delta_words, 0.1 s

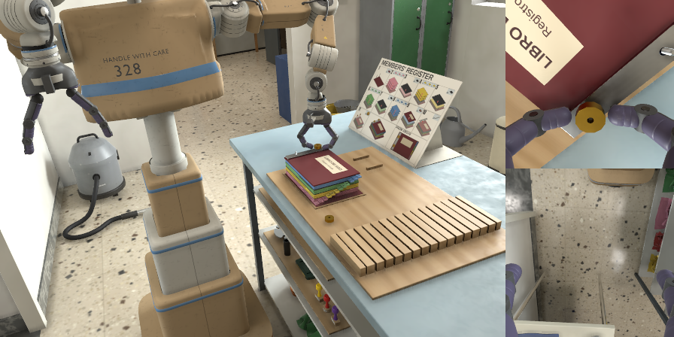R -393 284 751, 0 100 0, 94 0 35, 126, tips 0 -74 146, 0 74 147. L 158 598 1257, 0 100 0, -93 0 36, 31, tips 0 24 130, 0 -23 130. Base. Camera 679, -5 46 89, 99 10 0

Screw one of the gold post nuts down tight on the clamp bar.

R right 0 L right 0 tipaway 0 close 9t500496500i500505500 B500500500
